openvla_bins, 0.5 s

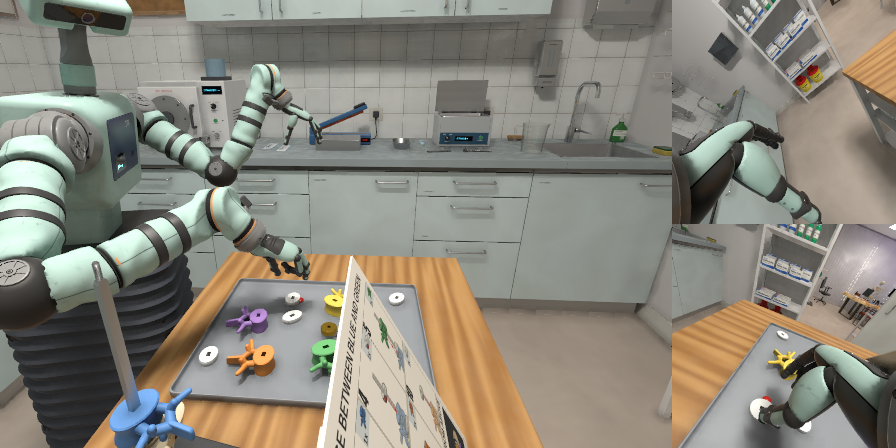R -91 100 775, 10 70 71, 97 11 -23, 30, tips 13 10 105, 13 69 106, 5 36 62. L -100 -247 1146, 1 93 37, -98 8 -17, 81, tips 13 10 103, 18 -89 104, 3 -90 105. Base. Camera 1305, -1 -93 -37

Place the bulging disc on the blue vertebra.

127 133 131 130 177 148 108 128 128 128 128 128 128 128 128 128 128 128 128 128 128 128 255 128 128 128 128 128 128 128 128 128 128 128 128
